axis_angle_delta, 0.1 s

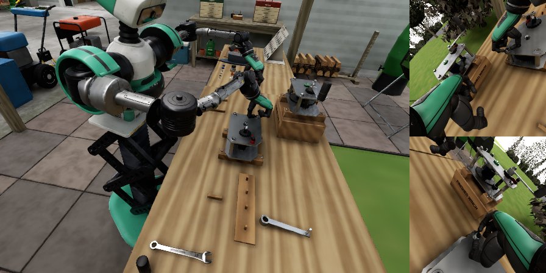R 522 164 961, 0 0 -100, 82 57 0, 11, tips 19 29 106, 18 66 108, 6 44 76, -10 41 68, -21 40 61. L 445 375 1023, 0 0 -100, -94 34 0, 21, tips 17 -22 107, 17 -72 108, 6 -44 74, -10 -40 66, -22 -39 59. Base. Camera 547 -632 1447, -24 74 -62, 94 35 5

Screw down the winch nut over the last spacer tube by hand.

right position: 0.0 0.0 0.0; gripper: 0.9; thumb: -1.2 0.2 0.0; index: 1.0 -0.3 -0.1; middle: 0.0 0.0 -0.1; ring: 0.0 0.0 -0.1; little: 0.0 0.0 0.0
left position: 0.0 0.0 0.0; gripper: 2.1; thumb: 0.0 0.0 0.0; index: 0.0 0.1 0.0; middle: 0.0 0.0 0.0; ring: 0.0 0.0 0.0; little: 0.0 0.0 -0.1
base: 0.0 0.0 0.0
